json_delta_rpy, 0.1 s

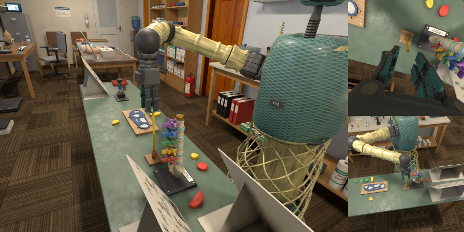R 727 -247 1016, 0 0 -100, 20 98 0, 37. Base. Camera 1103 365 1316, -57 -70 -44, -78 62 3

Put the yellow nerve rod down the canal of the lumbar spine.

{"arm": {"position": {"x": 0.0, "y": 0.0, "z": -6.9}}}
